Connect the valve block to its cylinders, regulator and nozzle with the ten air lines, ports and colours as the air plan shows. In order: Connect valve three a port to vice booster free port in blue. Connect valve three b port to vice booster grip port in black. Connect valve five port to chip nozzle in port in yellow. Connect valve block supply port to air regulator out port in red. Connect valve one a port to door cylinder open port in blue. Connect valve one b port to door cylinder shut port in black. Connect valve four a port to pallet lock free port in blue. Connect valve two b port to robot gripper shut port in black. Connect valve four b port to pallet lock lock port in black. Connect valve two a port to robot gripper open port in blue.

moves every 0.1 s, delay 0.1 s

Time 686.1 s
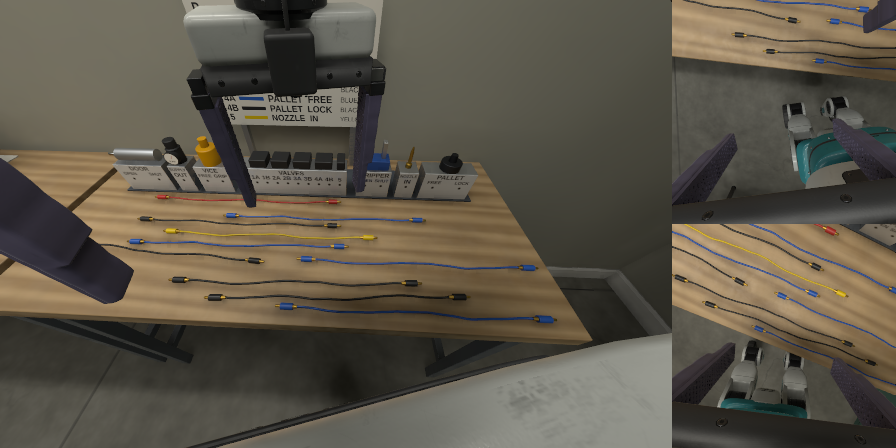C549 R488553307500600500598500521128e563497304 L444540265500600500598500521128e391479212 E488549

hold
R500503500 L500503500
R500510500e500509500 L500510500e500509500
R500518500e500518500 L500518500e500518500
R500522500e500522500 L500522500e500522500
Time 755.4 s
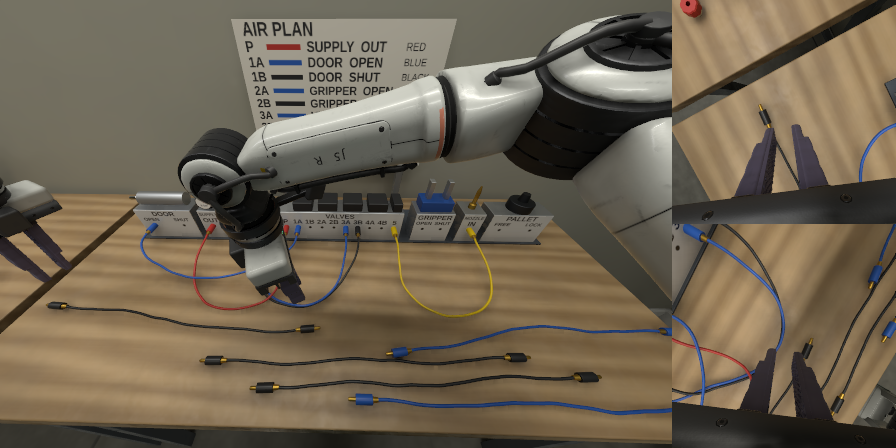C541 R480597308515598509529504404022e543514297 L356597319484599501530504595022e363536246 E500541

R504522483496516499500 L487521486503484500500
R504523488498508500500 L489523491502492500500
R502515493 L493516495
R501505498
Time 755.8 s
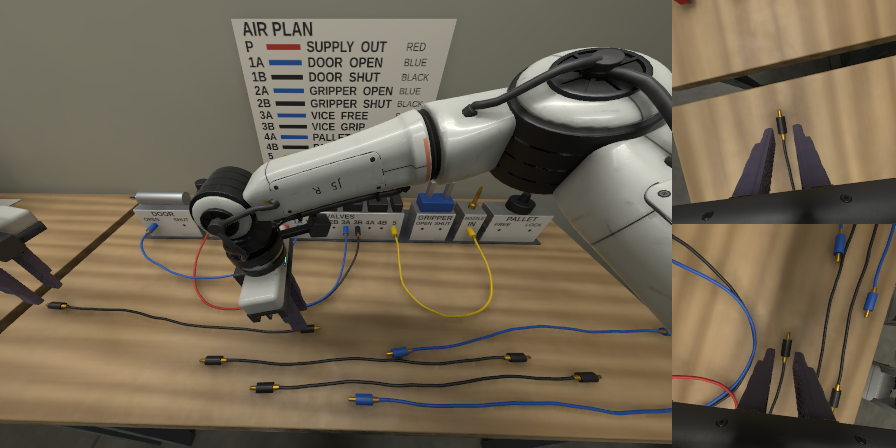C541 R482605302517598502509500400025e542518298 L351605314483599502510500600025e361539238 E500541

R500500501500500500500
R500500501
R500502500 L500501500
R501509500e499501500 L501509499500499500500
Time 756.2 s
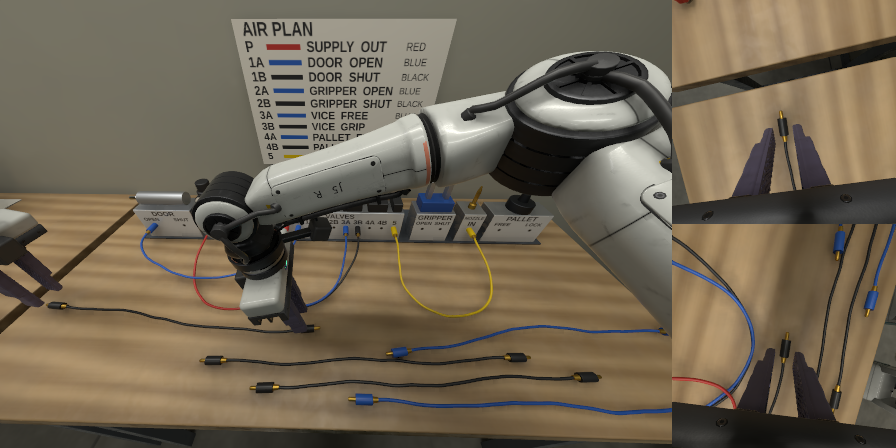C541 R482606301517599501509500400025e542519298 L350606314483598502510500600025e361540237 E500541

R502517500500501500500 L501517499
R503519500 L499520499
R503518501 L497518500
R502512501 L497512500
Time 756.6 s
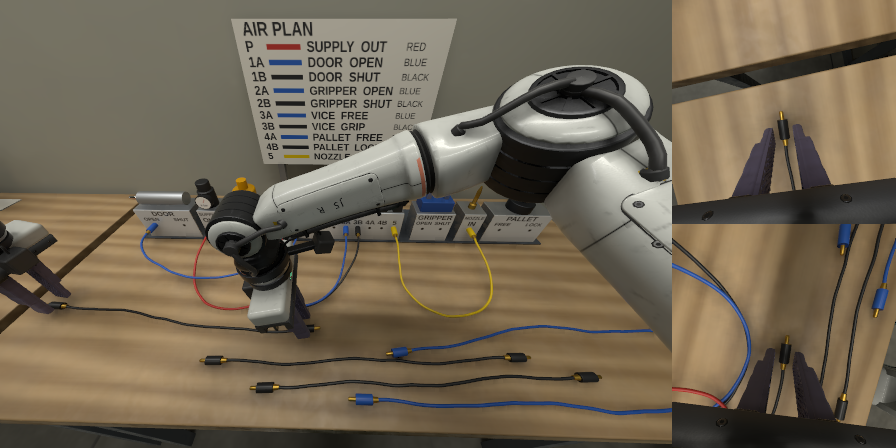C541 R483613301517598501508500400025e542521299 L350613313483598502509500600025e361540237 E500541

R501507500500500500475 L499507500500500500475
L500503500
R500501500
R500500500
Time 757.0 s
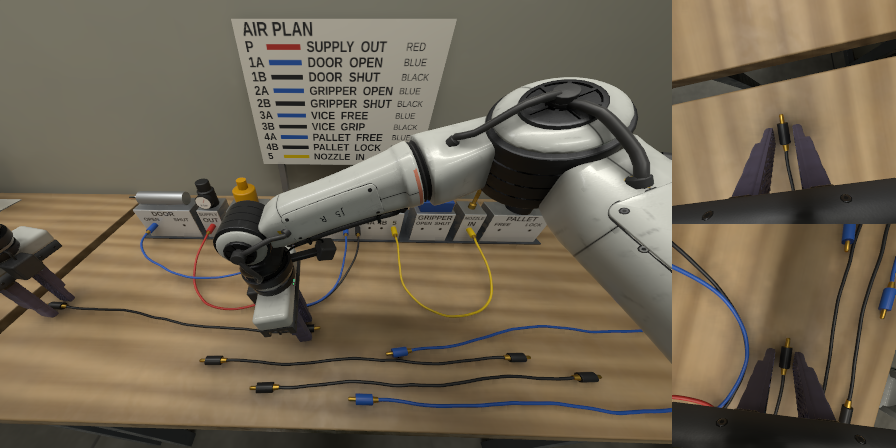C541 R483616301517598501508500400025e542523299 L350616313483598502509500600025e361541238 E500541

hold
hold
R500498500 L501498501
R498488502 L504488502
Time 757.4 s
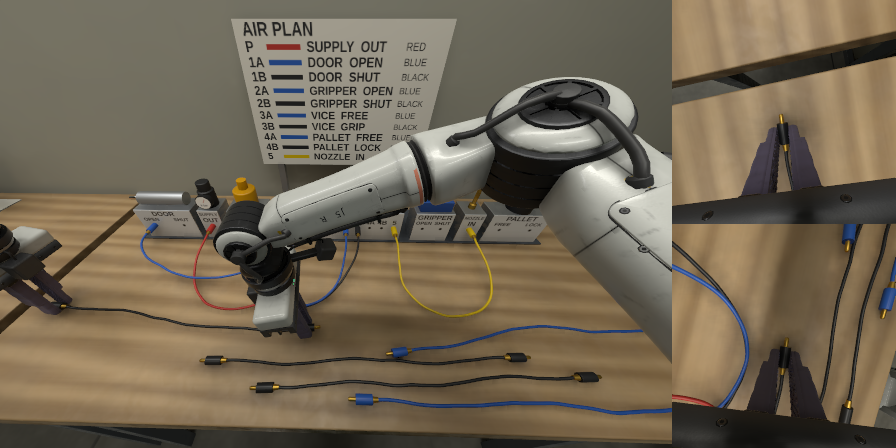C541 R483616301517598501508500400014e542523299 L350616313483598502509500600014e361541238 E500541

R497477505500499500500 L509477504500501500500
R497470514501492500500 L519469510499508500500
R496468523503485501500 L528467517498516500500
R498472528503480501500 L532473522497521501500
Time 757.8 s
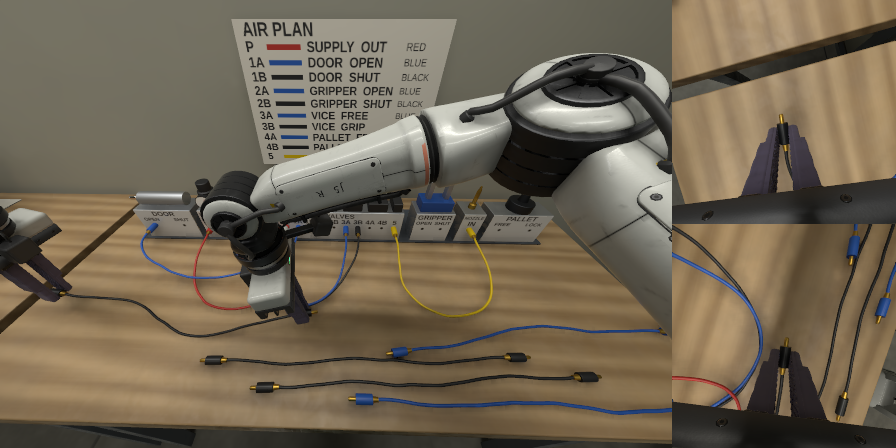C541 R482605306517599504516501401014e542519298 L356605317483598503517500599014e361540239 E500541

R500479531504477501500 L532480523497524501500e507488524
R500485532504475501500 L532485525497525501500e508488524
R501488533504475502500 L532488526497525501500e510489526
R501492534504475502500 L532491526498525501500e511490526
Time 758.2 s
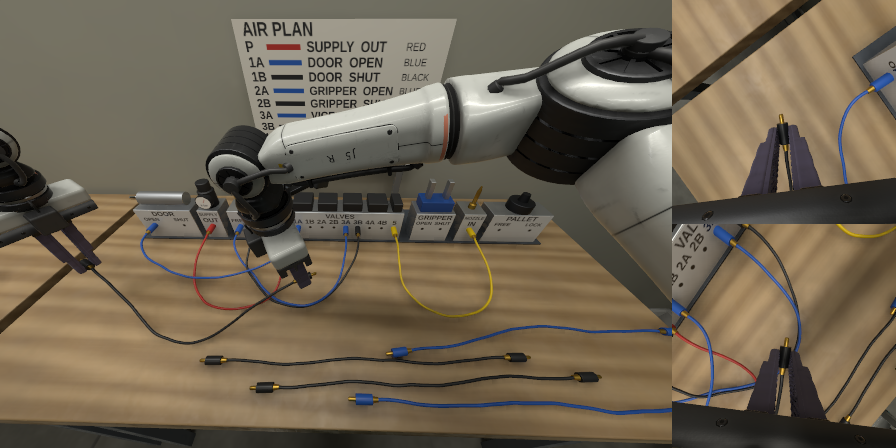C541 R482596319512598514550507413014e546516298 L370596327482598505551505586014e364535250 E500541

R501494535504476503500 L531493527498525501500
R501496533503476503500 L528496526498525502500
R502498531503475503500 L526499525499525502500
R501501529503475503500 L523501524499525502500
